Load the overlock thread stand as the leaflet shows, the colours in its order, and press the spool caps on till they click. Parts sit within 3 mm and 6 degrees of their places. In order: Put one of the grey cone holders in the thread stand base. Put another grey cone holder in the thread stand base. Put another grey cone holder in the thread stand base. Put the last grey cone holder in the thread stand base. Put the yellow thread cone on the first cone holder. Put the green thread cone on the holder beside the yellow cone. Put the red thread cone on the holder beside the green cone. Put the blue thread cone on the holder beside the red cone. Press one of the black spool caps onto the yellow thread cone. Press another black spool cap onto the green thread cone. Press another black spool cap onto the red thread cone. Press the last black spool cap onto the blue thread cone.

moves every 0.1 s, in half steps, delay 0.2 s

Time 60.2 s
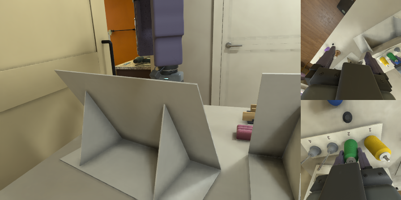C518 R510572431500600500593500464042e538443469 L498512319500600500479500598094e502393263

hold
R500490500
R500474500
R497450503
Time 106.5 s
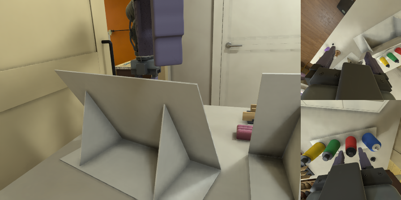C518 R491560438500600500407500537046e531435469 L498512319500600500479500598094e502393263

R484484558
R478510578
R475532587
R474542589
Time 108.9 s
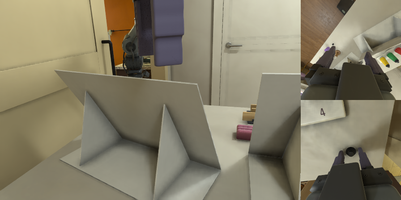C518 R478589485500600500407500536046e518463455 L498512319500600500479500598094e502393263

hold
R500500500499502502460
R500500500499502502460
R500500500500500500460
hold
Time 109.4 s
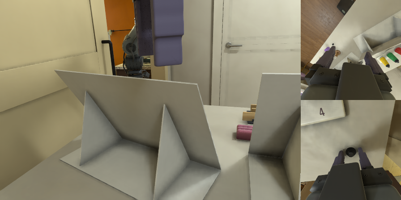C518 R478590485500600500407500536046e518463455 L498512319500600500479500598094e502393263

hold
R500500500500500500462
hold
hold
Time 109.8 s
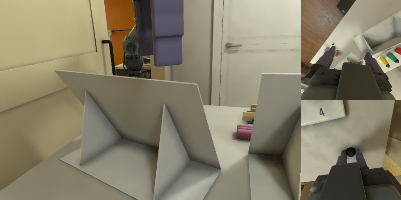C518 R478590485500600500407500536023e518463455 L498512319500600500479500598094e502393263

R500498500
R500484500
R499468497e505462524
R498444490
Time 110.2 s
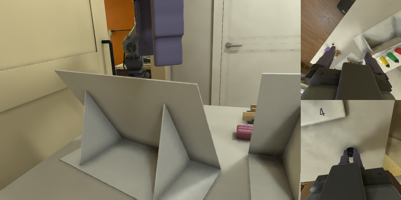C518 R478589485500600500407500536017e519463455 L498512319500600500479500598094e502393263

R498426478
R497420462
R493424443
R491432429
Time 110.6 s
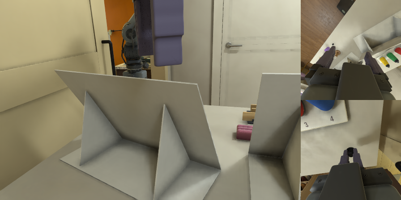C518 R477576482499600501407499536017e522451462 L498512319500600500479500598094e502393263

R489440422
R490446416
R488450415
R489456417
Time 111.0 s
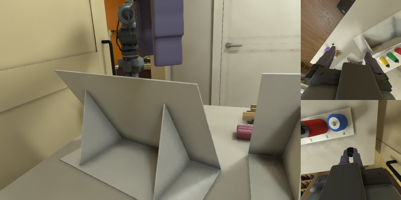C518 R475561466499600500407499536017e527439467 L498512319500600500479500598094e502393263

R490466424
R493488445
R494506467
R498508484
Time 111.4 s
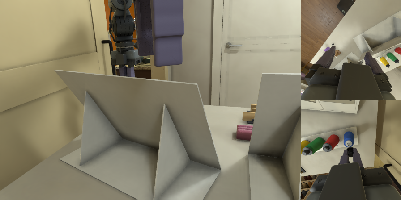C518 R473553450499600500407499536017e528436468 L498512319500600500479500598094e502393263

hold
hold
hold
R499506502
R499512502
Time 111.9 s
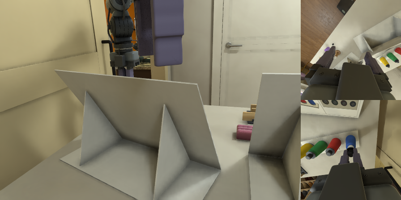C518 R473554445500600500407500536017e526437467 L498512319500600500479500598094e502393263

R500516500
R500516500
R500516500
R500516500
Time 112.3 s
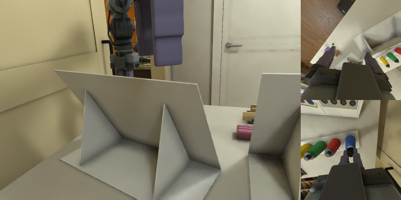C518 R473555446500600500407500536017e525439466 L498512319500600500479500598094e502393263

R500518500
R499518502
R499516502
R499516502
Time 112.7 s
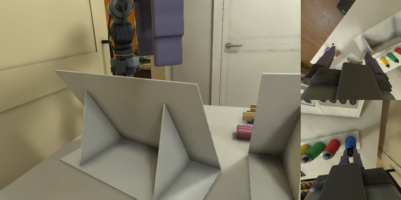C518 R473559445500600500407500536017e524441466 L498512319500600500479500598094e502393263

R499516502
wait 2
R499506502
R499500502
R499498502
